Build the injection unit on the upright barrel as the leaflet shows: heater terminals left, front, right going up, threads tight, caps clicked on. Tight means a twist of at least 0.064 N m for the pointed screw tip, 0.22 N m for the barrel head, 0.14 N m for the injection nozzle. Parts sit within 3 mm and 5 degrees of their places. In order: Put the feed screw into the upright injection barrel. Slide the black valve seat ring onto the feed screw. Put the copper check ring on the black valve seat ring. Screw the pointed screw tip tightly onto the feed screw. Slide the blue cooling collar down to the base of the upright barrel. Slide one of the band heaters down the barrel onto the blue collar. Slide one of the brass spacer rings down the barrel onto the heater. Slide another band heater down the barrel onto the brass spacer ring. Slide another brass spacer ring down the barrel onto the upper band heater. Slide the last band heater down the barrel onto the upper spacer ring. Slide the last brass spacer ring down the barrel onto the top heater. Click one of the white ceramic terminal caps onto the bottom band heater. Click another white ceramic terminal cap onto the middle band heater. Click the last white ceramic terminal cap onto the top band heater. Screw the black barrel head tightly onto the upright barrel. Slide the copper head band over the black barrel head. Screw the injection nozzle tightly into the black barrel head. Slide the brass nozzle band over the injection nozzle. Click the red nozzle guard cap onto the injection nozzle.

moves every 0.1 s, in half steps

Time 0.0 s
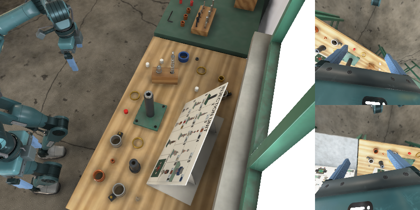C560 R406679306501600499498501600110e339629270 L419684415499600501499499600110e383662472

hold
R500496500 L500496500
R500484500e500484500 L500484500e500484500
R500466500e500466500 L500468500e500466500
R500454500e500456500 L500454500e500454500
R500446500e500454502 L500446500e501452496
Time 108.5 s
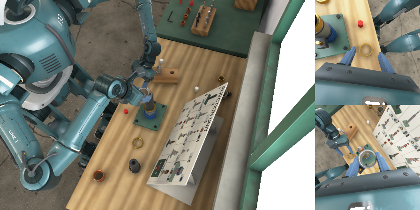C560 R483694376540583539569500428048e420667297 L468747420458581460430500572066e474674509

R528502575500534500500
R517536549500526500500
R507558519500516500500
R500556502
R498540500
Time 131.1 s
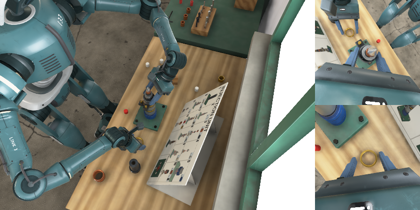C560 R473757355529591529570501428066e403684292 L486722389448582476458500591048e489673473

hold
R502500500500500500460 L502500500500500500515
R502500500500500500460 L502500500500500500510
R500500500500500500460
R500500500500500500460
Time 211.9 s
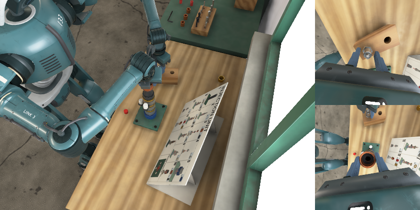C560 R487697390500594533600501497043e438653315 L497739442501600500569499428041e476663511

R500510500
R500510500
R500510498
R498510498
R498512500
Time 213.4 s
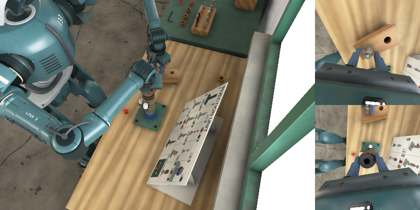C560 R487706390500594533600501497043e437658315 L497739442501600500569499428041e476663511

R500508500
R500506500
hold
hold
L502500502
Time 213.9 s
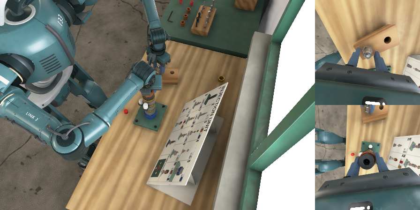C560 R487707390500594533600501497043e437658315 L497739442501600500569499428041e476663511

L503500505
hold
hold
hold
R500502500500500500514 L500500500500500502460
R500502500500500500511
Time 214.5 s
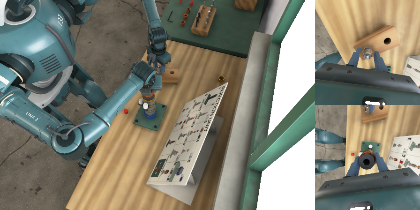C560 R487707390500594533600501497048e437658315 L498739442501600500569500428035e475663511

hold
hold
hold
hold
R498492498 L500494500
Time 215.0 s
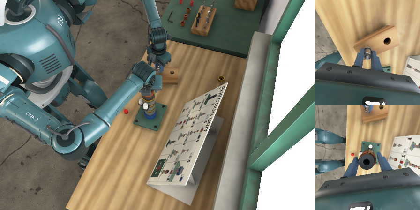C560 R487707390500594533600501497054e437659315 L498739442500600500569500428021e475663511

R499482494 L500480500e499486504
R498464488 L501462494
R497446481 L499448480500504500500
R488436468 L493434463500508500500
R479432451 L485424447500510500500
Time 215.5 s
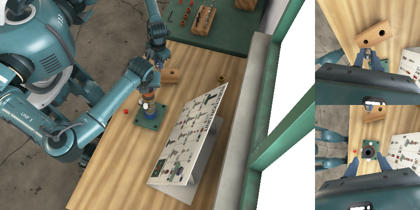C560 R486695384500594533600501497054e435654311 L497727437501600500567499425021e477659509

R465442432 L483418435500510500500
R455466421 L484418431500510500500
R448486412e465498465 L486418427500510500500e535466440
R447496408e423502432 L488422426500510500500e531462436
R447502404 L491426424500510500500
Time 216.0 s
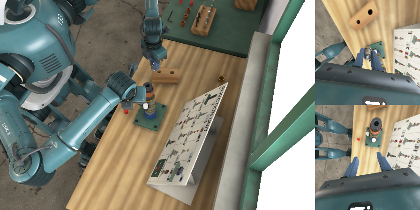C560 R473688362501594533600500497054e420651296 L493705418501600500559499419021e486651495

R447506402 L487432421500510500500
R450506412 L486432417500510500500
R454502425 L484436417500510500500
R464498442 L483442419498510500500
R474500458 L484456425498510500500
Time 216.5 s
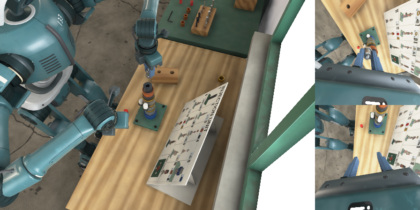C560 R462689343501594533600500497054e399653284 L489690398501600500552499415021e491643473

R483502475 L490478440500510500500
R492502485 L493502461500508500500
R497500493 L495514481
L497514493498502500500
L498508500
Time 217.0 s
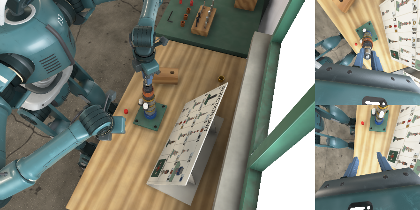C560 R460689339500594533600501497054e395653283 L487690389501600499547499412021e491643464

R500500498 L500504502
hold
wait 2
L500500500
L500502500
L500506500
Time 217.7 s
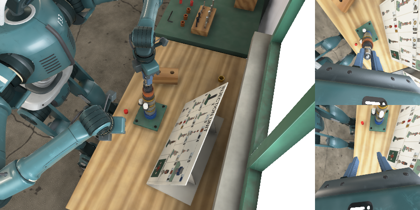C560 R460689339500594533600501497054e395653283 L487690389501600499547499412021e491643464

L500510502
L500510502
L500508500
L500506498
L500506500
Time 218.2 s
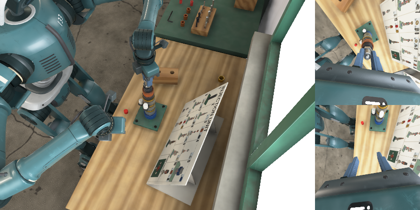C560 R460689339500594533600501497054e395653283 L487693389501600499547499412021e492644464

L500504500
L500506498
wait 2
L500506500500544500500
L500506500500588500500
L500506500500608500500
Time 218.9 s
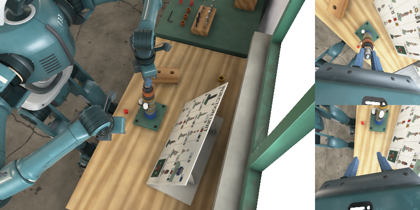C560 R460689339500594533600501497054e395653283 L487693389501600499528499404021e492645464

L498506500500608500500
L498506500500610500500e500504498
L498508500500612500500
L498508502500610500500
L500508502500610500500
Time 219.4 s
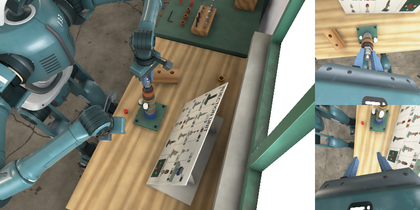C560 R460689339500594533600501497054e395653283 L486693389500600499428499430021e492646464

L500508502500610500500
L502508502500608500500
L502506502500610500500
L502506502500610500500
L502506502500610500500
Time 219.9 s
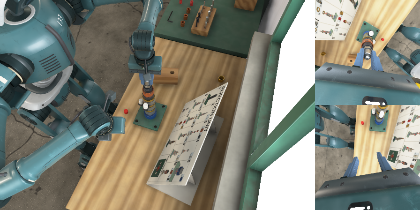C560 R459689339500594533600501497054e395653283 L486693389499600500401499512021e492648463

L504506503500610500500
L504506503500610500500
L504506503500608500500e500502500
L504508503500610500500
L506508503500610500500
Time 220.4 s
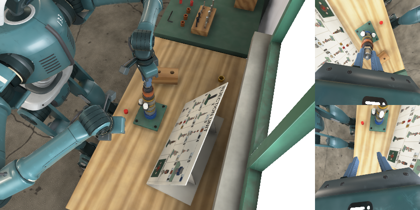C560 R459689339500594533600501497054e395653283 L486693390499600501465499594021e492649463

L504508503500608500500
L504506503500610500500
L504506501500608500500
L504504501500610500500
L504504501500610500500
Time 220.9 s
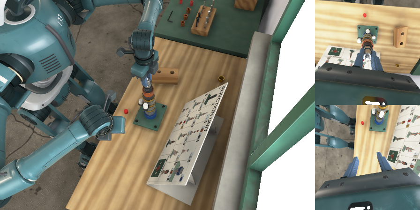C560 R459689339500594533600501497054e395653283 L487693390500600501551499586021e492651463

L504504501500608500500
L504502501500610500500
L502502498500602500500
L502502498500566500500
L502502498500526500500
